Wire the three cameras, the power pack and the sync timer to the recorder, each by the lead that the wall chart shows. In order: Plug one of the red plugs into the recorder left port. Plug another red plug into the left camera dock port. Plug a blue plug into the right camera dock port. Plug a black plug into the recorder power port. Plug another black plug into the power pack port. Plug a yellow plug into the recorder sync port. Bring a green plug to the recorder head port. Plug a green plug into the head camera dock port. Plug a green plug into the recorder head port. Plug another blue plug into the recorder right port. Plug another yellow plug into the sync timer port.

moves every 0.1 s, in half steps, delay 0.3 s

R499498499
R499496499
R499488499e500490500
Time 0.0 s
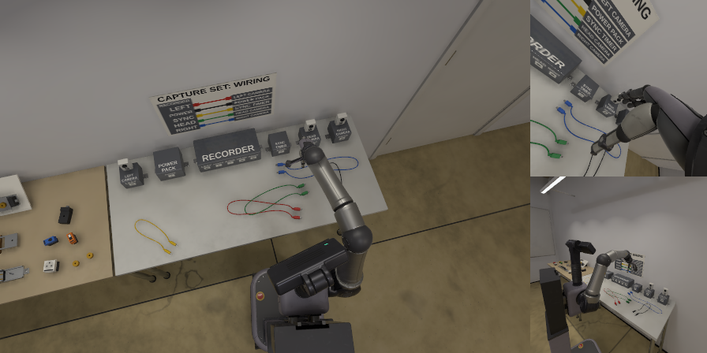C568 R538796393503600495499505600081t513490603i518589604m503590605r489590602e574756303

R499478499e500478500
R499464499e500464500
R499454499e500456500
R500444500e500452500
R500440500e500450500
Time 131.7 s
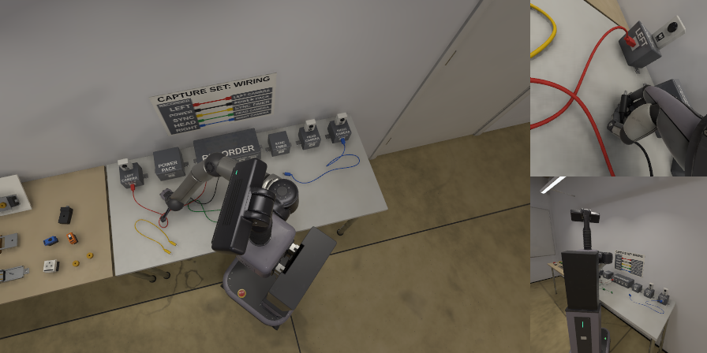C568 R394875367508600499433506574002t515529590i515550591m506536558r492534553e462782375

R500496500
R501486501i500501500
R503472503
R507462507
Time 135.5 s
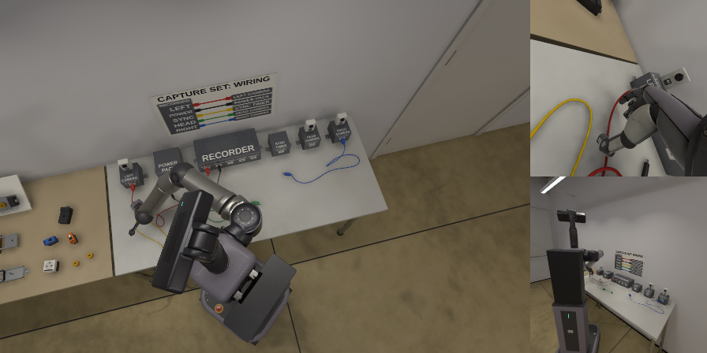C568 R367866351507600499434506575043t513501599i512577601m506536562r492534555e433774361

R514474505500512500500t500502498i500497496
R527452509500526500500t501511492i501489491
R540440519500546500500t501512492i501489492
R547446523500560500500t500510494i501490495
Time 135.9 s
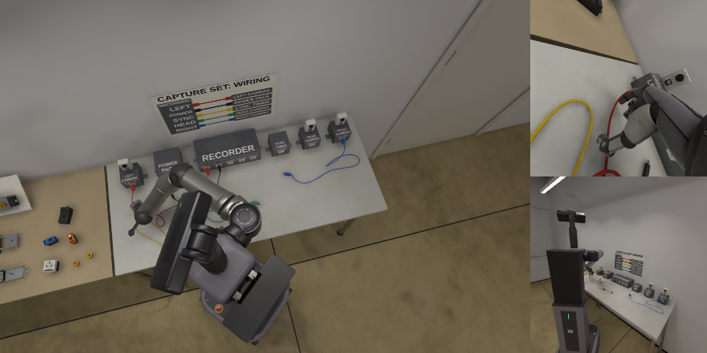C568 R367866351508600499434506575043t513501599i512577601m506536562r492534555e434773361

R549456527500570500500t500508497i501492498
R547466529500574500500t500505499
R547478526500574500500i501495500
R547486526500574500500
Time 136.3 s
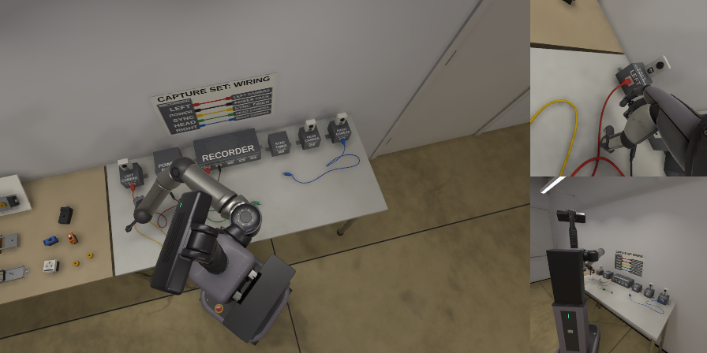C568 R373857355507600497458506590023t513514591i513563592m506536562r492534555e436766364

R547496523501574501500t500501500
R547502523501574501500t501503500i500499500
R546510522500574500500t501503500
R546516522500574500500t500501499i500498499
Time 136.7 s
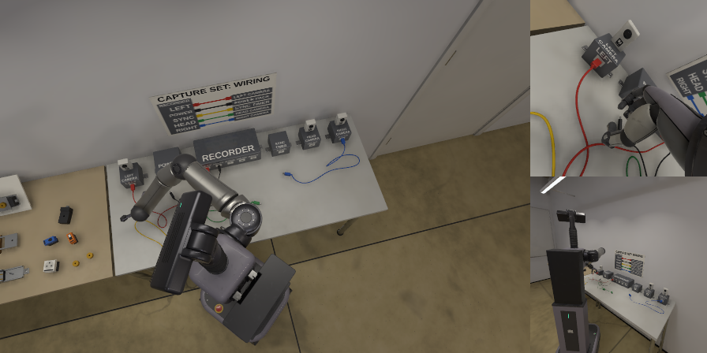C568 R380853361504600494502506600016t513518591i515557591m506536562r492534555e437766366

R546524522500574500500t500504498i501494498m500500498r500500499
R547530523501574499500t500501500i500499500m499500500r500500501e514542508
R546534522500572500500t500504499i500497499m500500499r500500499
R543538519500566500500t500500501i499503501m500500501r500500501
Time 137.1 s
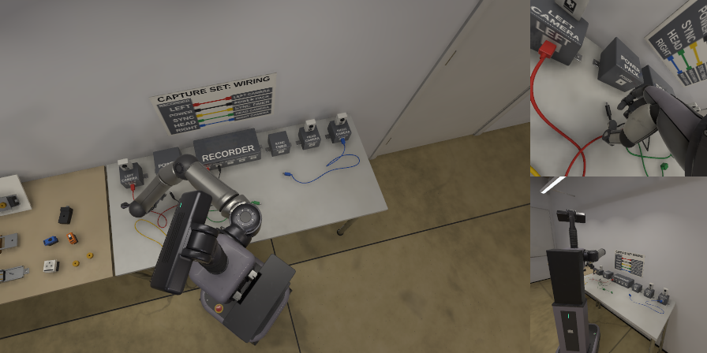C568 R388855367500600493545506589013t514521590i515556591m506536562r492534555e438771367

R537542516501550501500t500499501
R529542514503534500500
R517528508
R509514503500506500500
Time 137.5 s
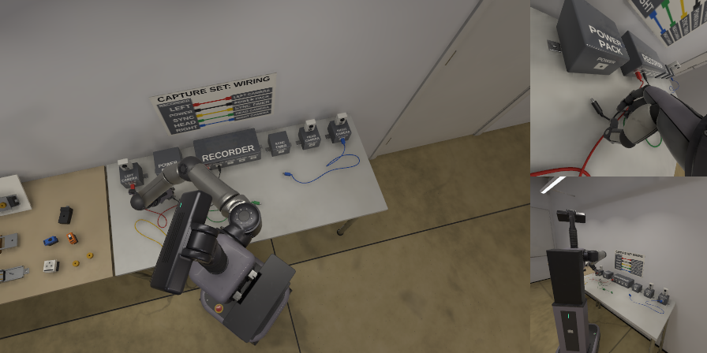C568 R396862373497600494578506562009t514523590i515555591m505536562r492534555e440778368

hold
hold
R500498497500500500500
R499500499
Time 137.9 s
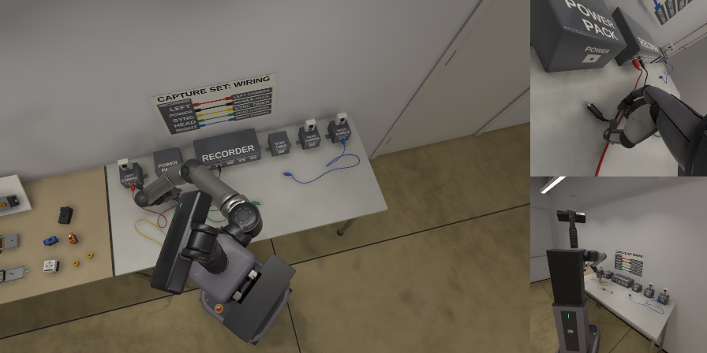C568 R399866375497600495585506553011t514522591i514556591m505536562r492534556e441781368

R493512504
R487528507501502499500
R487540507
R490540502
